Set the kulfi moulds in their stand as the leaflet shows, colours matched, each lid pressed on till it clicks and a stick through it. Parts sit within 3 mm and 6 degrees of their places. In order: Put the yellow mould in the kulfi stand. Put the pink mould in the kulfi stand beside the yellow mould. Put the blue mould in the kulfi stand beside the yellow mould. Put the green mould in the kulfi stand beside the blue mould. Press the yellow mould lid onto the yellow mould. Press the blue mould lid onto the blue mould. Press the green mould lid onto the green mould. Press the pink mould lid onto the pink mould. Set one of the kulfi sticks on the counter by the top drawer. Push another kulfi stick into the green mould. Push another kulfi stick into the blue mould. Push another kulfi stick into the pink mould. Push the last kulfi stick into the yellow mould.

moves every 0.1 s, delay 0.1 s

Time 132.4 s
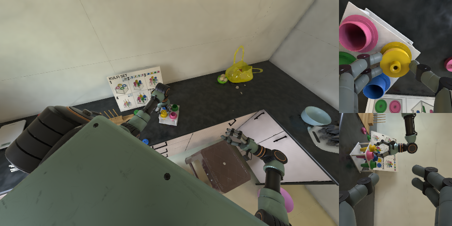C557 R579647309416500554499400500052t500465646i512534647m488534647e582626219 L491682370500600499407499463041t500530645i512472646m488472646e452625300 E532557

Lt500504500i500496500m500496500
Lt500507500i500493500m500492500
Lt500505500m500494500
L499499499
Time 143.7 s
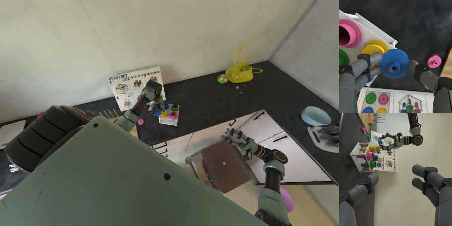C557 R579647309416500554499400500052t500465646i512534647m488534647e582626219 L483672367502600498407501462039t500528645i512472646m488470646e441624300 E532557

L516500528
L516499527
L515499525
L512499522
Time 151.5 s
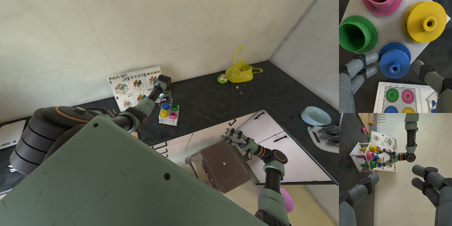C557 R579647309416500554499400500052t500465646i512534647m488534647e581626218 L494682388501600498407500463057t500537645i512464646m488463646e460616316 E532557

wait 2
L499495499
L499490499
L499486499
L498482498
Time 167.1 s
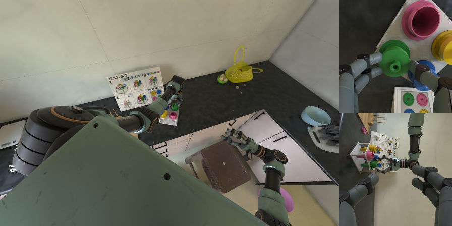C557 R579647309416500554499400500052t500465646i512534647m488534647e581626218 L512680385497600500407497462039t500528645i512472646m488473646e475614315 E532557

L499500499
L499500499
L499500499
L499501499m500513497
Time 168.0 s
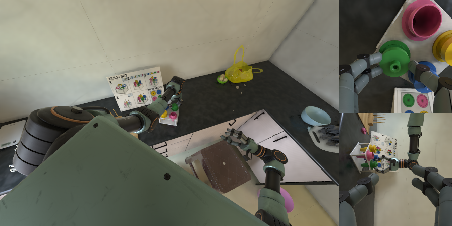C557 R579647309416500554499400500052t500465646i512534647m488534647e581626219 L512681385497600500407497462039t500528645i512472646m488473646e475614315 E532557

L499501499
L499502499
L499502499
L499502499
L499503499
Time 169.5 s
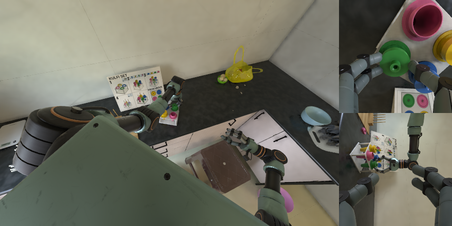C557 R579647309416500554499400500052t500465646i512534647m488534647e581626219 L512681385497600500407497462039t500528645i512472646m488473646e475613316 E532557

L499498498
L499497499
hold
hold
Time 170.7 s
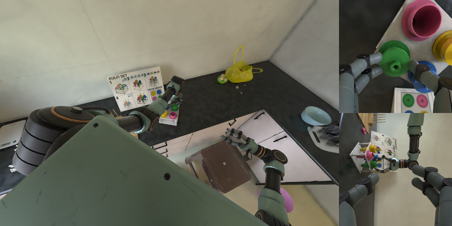C557 R579647309416500554499400500052t500465646i512534647m488534647e581626218 L512681385497600499407497462039t500528645i512472646m488473646e475614315 E532557

hold
hold
Lt500491498i500507499m500506499
Lt500499500i500501500m500501500
Lt500501500i500499500m500499500
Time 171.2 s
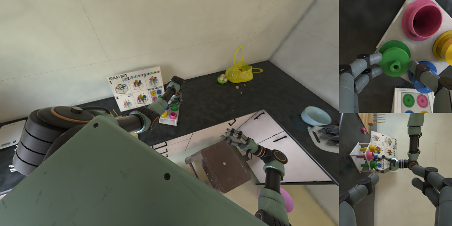C557 R579647309416500554499400500052t500465646i512534647m488534647e581626218 L512681385497600500407497462040t500529645i512471646m488472646e475613315 E532557

Lt500502500i500497500m500498500
Lt500503500i500496500m500496500
Lt500507500i500493500m500492500
Lt500507500i500495500
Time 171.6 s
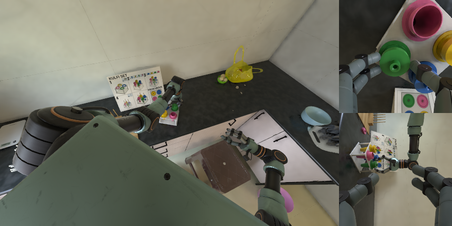C557 R579647309416500554499400500052t500465646i512534647m488534647e581626218 L512681385497600499407497462047t500532645i512468646m488469647e475613315 E532557

hold
Lt500502500
Li500499500
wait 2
L499495499
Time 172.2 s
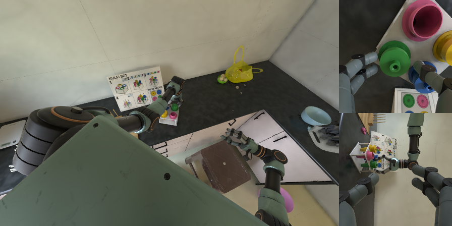C557 R579647309416500554499400500052t500465646i512534647m488534647e581626218 L512681385497600499407497462057t500538645i512464646m488463647e475613315 E532557

L498490499
L498485499
L497483498
L492484496499502500500
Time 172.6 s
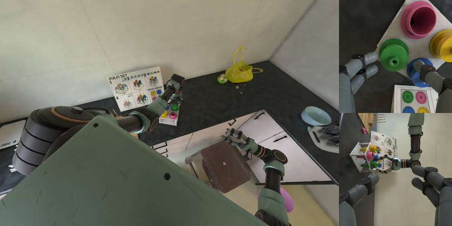C557 R579647309416500554499400500052t500465646i512534647m488534647e581626218 L512677385497600500407497462057t500538645i512464646m488463647e475614315 E532557

L485487495499505500500
L477492493500508500500
L471496491500510499500
L468498490499511499500
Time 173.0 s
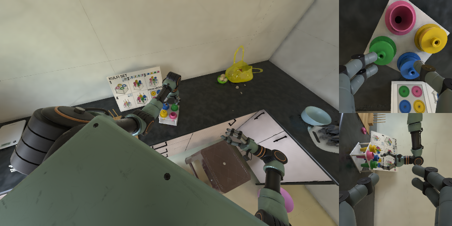C557 R579648309416500554500400500052t500465646i512534647m488534647e581626218 L502672382498600500404498473057t500538645i512463646m488463647e465618312 E532557

L467499490499511500500
L467499490500511500500
L467499489500512500500
L467499489499512499500
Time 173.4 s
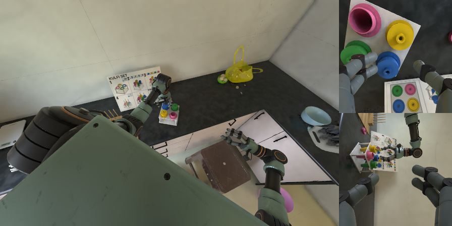C557 R579647309416500554499400500052t500465646i512534647m488534647e582626219 L490672379498600500401498488057t500538645i512463646m488463647e456621309 E532557

L466500489499511499500
L467502490500510500500
L468505490500510500500
L470509490499511499500
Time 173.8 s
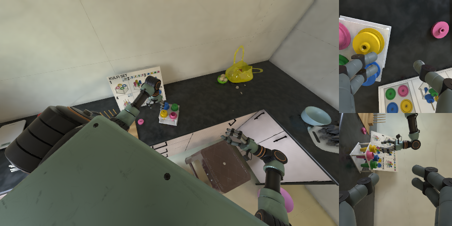C557 R579647309416500554499400500052t500465646i512534647m488534647e582626219 L476673374499600499400499505057t500538645i512463646m488463647e439622305 E532557

L470512491499511499500
L469512491500510500500
L470511490500510500500
L469512489500510499500
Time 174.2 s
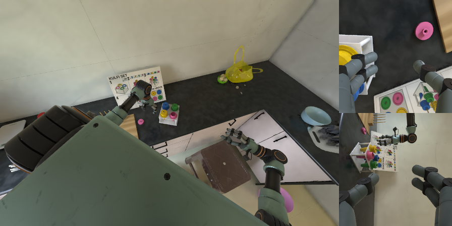C557 R579647309416500554499400500052t500465646i512534647m488534647e582626219 L463678371499600499402499521057t500538645i512463646m488463647e425619302 E532557

L469512490500510499500
L471512491500510500500
L472514491499510500500
L478516492499508500500
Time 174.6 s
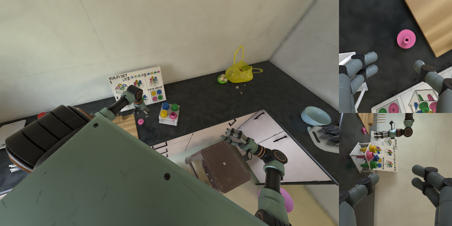C557 R579647309416500554499400500052t500465646i512534647m488534647e582626219 L450684367500600498407500536057t500538645i512463646m488463647e412614298 E532557

L484518493500505500500
L489518495500504500500
L493516496
L496512498501501500500
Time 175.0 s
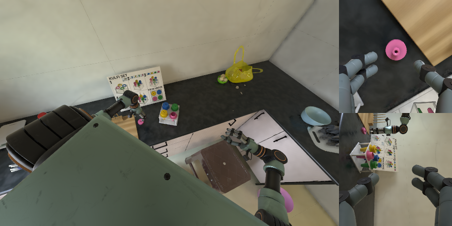C557 R579647309416500554499400500052t500465646i512534647m488534647e582626219 L443693365500600497410501543057t500538645i512463646m488463647e409613296 E532557

L497508498501501500500
L498504498
hold
hold
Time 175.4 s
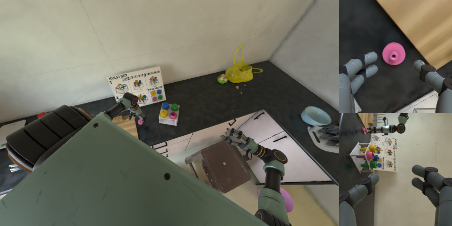C557 R579647309416500554499400500052t500465646i512534647m488534647e582626219 L442696364500600498410501544057t500538645i512463646m488463647e410614295 E532557

hold
hold
hold
L501498499
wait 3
L501500498
L501503498
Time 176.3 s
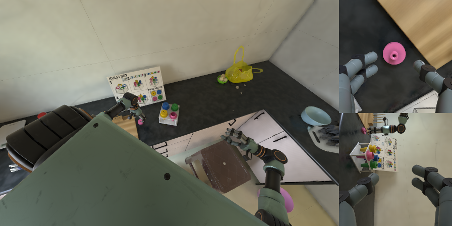C557 R579647309416500554499400500052t500465646i512534647m488534647e582626219 L442696364500600498410501544057t500538645i512463646m488463647e410614295 E532557

L500504499
L500504499
L501504499500501500500
L502505499
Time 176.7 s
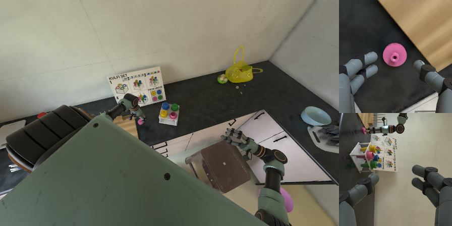C557 R579647309416500554499400500052t500465646i512534647m488534647e582626219 L442698364500600498410501545057t500538645i512463646m488463647e411615295 E532557

L501505499
L501504499
L501504499
L500505498
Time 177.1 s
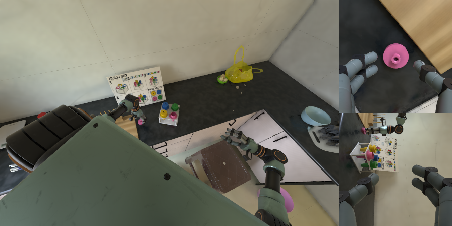C557 R579647309416500554499400500052t500465646i512534647m488534647e582626219 L443700364500600498411501545057t500538645i512463646m488463647e413616295 E532557

L500505498
L500504499
L500504500
L500504499
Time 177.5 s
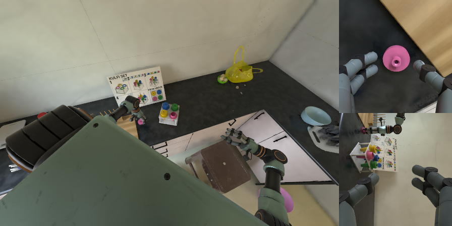C557 R579647309416500554499400500052t500465646i512534647m488534647e582626219 L443703364500600498411501545057t500538645i512463646m488463647e415617295 E532557

L500504499
L500505499
L500505498
L500503498
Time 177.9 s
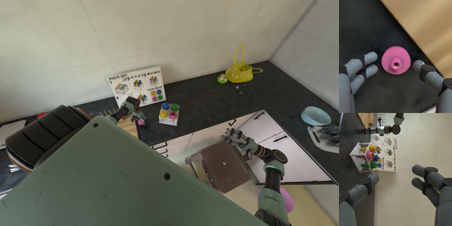C557 R579647309416500554499400500052t500465646i512534647m488534647e582626219 L443706364500600498411501545057t500538645i512463646m488463647e416618295 E532557

L500502499
L500501499
L500501499
hold
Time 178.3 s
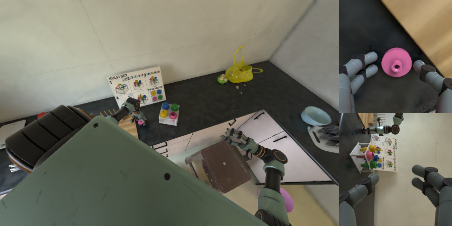C557 R579647309416500554499400500052t500465646i512534647m488534647e582626219 L443707364500600498411501545057t500538645i512463646m488463647e417619295 E532557

L499500499
L499500499
L500500499
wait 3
L499500500t500495500i500505500m500505500
hold
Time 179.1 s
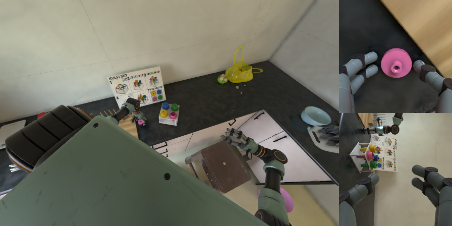C557 R579647309416500554499400500052t500465646i512534647m488534647e582626219 L443707364500600498411501545057t500538645i512464646m488463646e418619295 E532557

Lt500495500i500505500
Lt500495500i500505500m500505500
Lt500495500i500505500m500505500
Lt500495500i500505500m500505500
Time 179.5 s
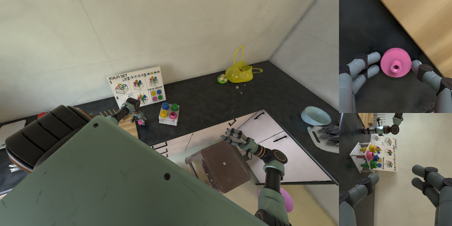C557 R579647309416500554499400500052t500465646i512534647m488534647e582626219 L443707364500600498411501545048t500533646i512469646m488466646e418619295 E532557

L499500499t500499500i500499500m500505500
Li500499500m500505500
L499500499m500505500
Lt500499500i500501500m500501500
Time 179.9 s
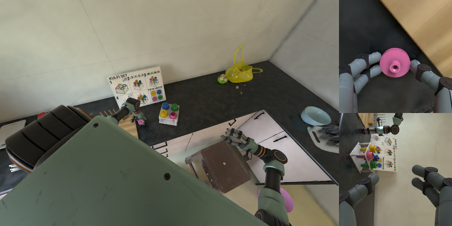C557 R579647309416500554499400500052t500465646i512534647m488534647e582626219 L443707364500600498411501545044t500531646i512470647m488470647e418619295 E532557

Lt500492498i500506499m500505499
Lt500485496i500511498m500510498
Lt500481494i500514496m500514496
Lt500483495i500513497
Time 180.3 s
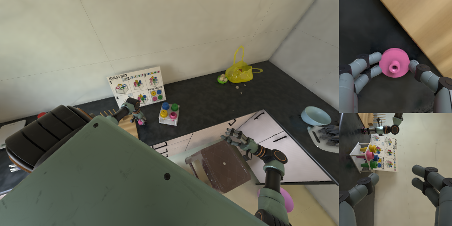C557 R579647309416500554499400500052t500465646i512534647m488534647e582626219 L443707364500600498411501545040t500529645i512471646m488471646e418619295 E532557

Lt500483495i500514496m500515496
Li500514497
L499499499
L500496499
L500491499
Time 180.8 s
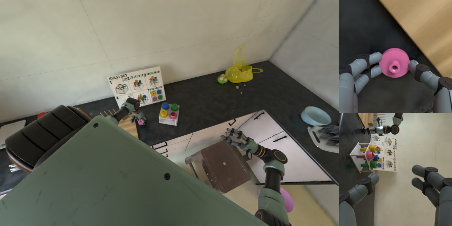C557 R579647309416500554499400500052t500465646i512534647m488534647e582626219 L443707364500600498411501545039t500528645i512471646m488472646e417618295 E532557

L500486499
L501483499500499499500
L505479499500497499500
L509477499500495500500
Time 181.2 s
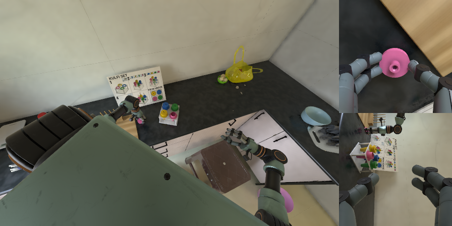C557 R579647309416500554499400500052t500465646i512534647m488534647e582626219 L444700364500600498410501543039t500528645i512472646m488472646e413616295 E532557

L514476499500492500500
L517474500500489500500
L519473500500488500500
L520474500500488500500
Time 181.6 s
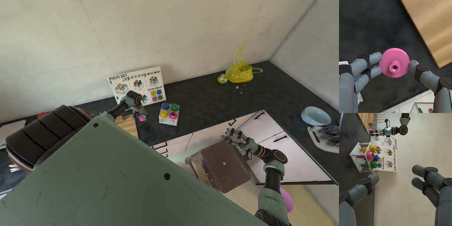C557 R579647309416500554499400500052t500465646i512534647m488534647e582626219 L449691365500600498405501531039t500528645i512472646m488472646e412615295 E532557

L522475500500488500500
L523477500500488500500
L524477499500488500500
L524478499500488500500
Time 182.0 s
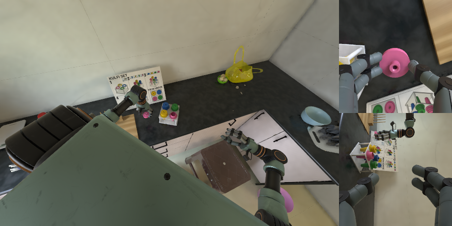C557 R579647309416500554499400500052t500465646i512534647m488534647e582626219 L460679365501600499401501511039t500528645i512472646m488472646e417617298 E532557

L525479500500488500500
L525482499500489500500
L527488499500490500500
L529494500500491500500
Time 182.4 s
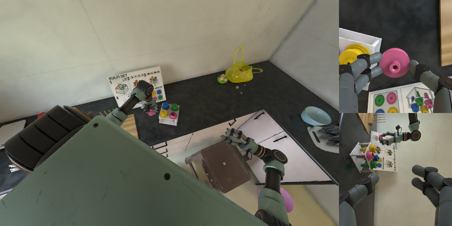C557 R579647309416500554499400500052t500465646i512534647m488534647e582626219 L470672365501600499400501496039t500528645i512472646m488472646e424620299 E532557

L532498500500492500500
L532500500500492500500
L532500500500492500500
L531500500500492500500
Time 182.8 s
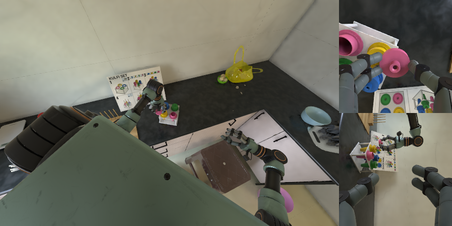C557 R579647309416500554499400500052t500465646i512534647m488534647e582626219 L484672366501600499401501483039t500528645i512472646m488472646e440625299 E532557

L532500500501492499500
L531500500501493500500
L528499500500493500500
L526499500500494500500
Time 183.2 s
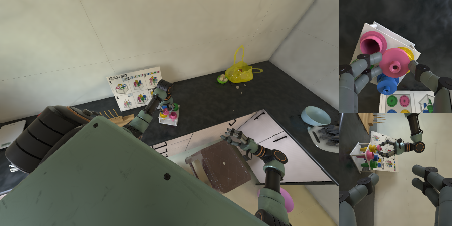C557 R579647309416500554499400500052t500465646i512534647m488534647e582626219 L499672366501600499405501470039t500528645i512472646m488472646e458626299 E532557

L522500500501495500500
L518500499501495499500
L513499499500496499500
L508499500500498500500
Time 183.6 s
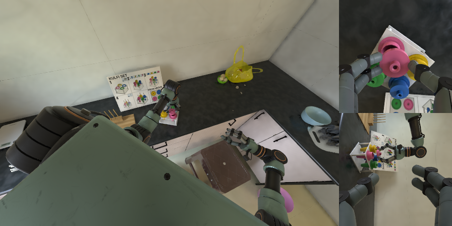C557 R579648309416500554500400500052t500465646i512534647m488534647e581626219 L507672366501600500407501464039t500528645i512472646m488472646e464625298 E532557

L504499499
hold
L499499499
hold
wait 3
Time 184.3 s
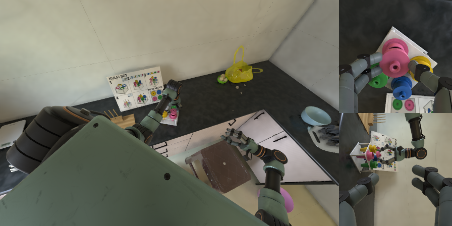C557 R579647309416500554499400500052t500465646i512534647m488534647e581626219 L509672366501600500407501463039t500528645i512472646m488472646e467625299 E532557

L498500500
hold
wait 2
L499500499
L500502499499499500500
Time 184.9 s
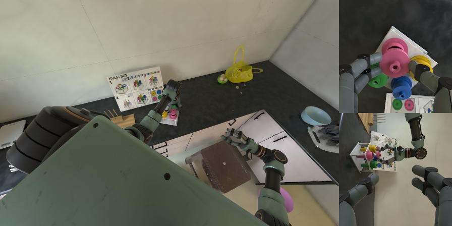C557 R579647309416500554499400500052t500465646i512534647m488534647e582626219 L509673367501600500407501463039t500528645i512472646m488472646e467625299 E532557

L500504499
L500504499499500500500
L499505499
L499505500499500500500
